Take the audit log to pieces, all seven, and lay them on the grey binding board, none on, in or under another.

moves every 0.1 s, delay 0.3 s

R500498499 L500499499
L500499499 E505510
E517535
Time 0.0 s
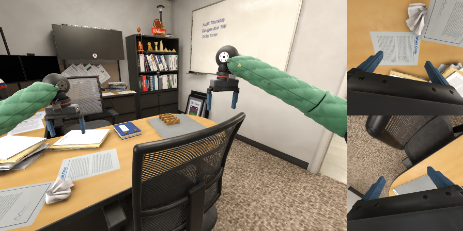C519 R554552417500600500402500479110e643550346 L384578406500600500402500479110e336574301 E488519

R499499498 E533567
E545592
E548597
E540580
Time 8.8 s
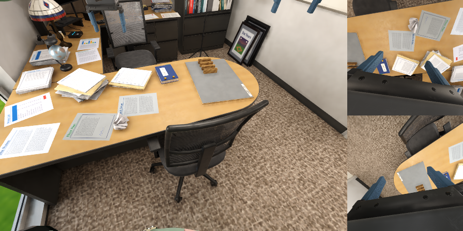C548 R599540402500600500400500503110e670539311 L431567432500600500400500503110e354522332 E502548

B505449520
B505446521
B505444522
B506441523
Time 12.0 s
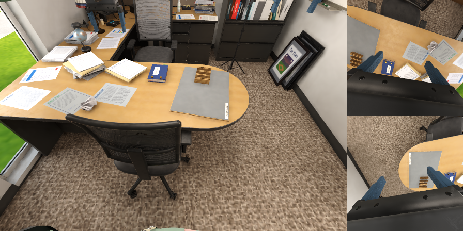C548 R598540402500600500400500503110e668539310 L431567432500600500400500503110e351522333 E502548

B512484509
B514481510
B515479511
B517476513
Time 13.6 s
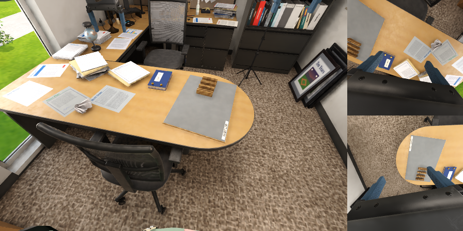C548 R599541402500600500400500503110e668539310 L431567432500600500400500503110e352522333 E502548

B532458522
B532459522
B531459522
B530459522
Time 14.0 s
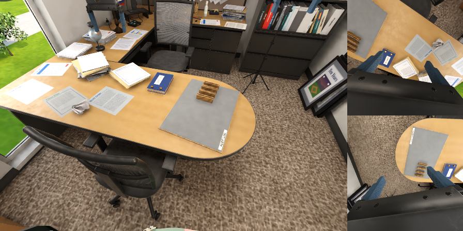C548 R599541402500600500400500503110e668539310 L431567432500600500400500503110e352522332 E502548

B531459522
B530461521
B529462520
B528463520
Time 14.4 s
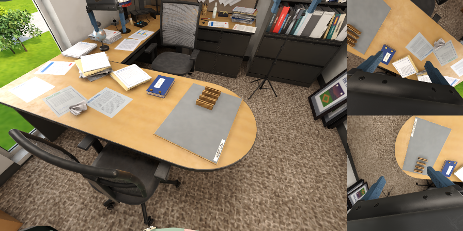C548 R598541402500600500400500503110e669539313 L431567432500600500400500503110e353522333 E502548

B527464519
B527465519
B525467517
B523469516
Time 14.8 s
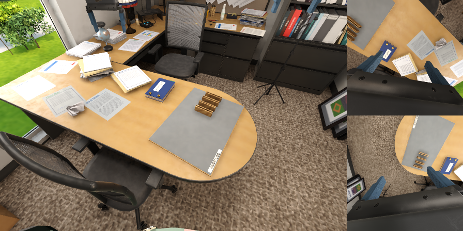C548 R598541401500600500400500503110e669539312 L431567432500600500400500503110e352522332 E502548

B521471515
B520473515
B519475514
B517478512
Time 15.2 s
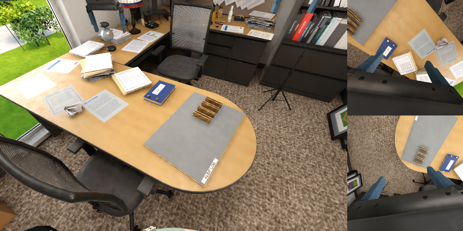C548 R598541401500600500400500503110e668539310 L431567432500600500400500503110e351522332 E502548

B515480510
B513483509
B511485508
B509487507
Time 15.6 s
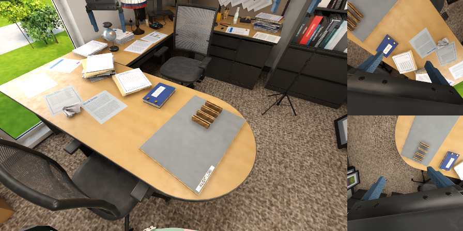C548 R598541401500600500400500503110e669539311 L431567432500600500400500503110e352522332 E502548

B507491505
B505494503
B503496502
hold
